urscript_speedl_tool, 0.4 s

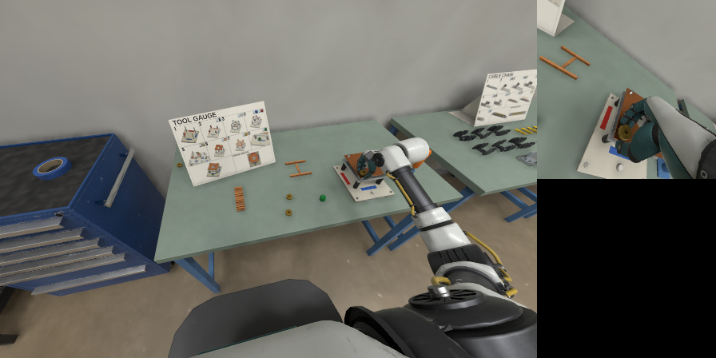R 392 539 509, 1 100 -1, -7 1 100, 29, tips 15 25 125, 24 69 126, 6 68 125, -10 40 63, -22 40 57. Base. Head -12 48. Camera 1503, 0 75 66, 100 0 0

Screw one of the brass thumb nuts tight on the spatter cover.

speedl(in_tool([-0.001, 0.002, 0.002, 0.01, 0.00, -1.53]), a=5)
rq_move(178)
set_thumb([0.000, 0.000, 0.000])
set_index([0.000, 0.000, 0.000])
set_middle([0.002, 0.001, 0.000])
set_ring([0.000, 0.001, 0.002])
set_little([0.001, -0.002, 0.002])
set_base([0.000, 0.000, 0.000])
set_head([0.00, 0.00])
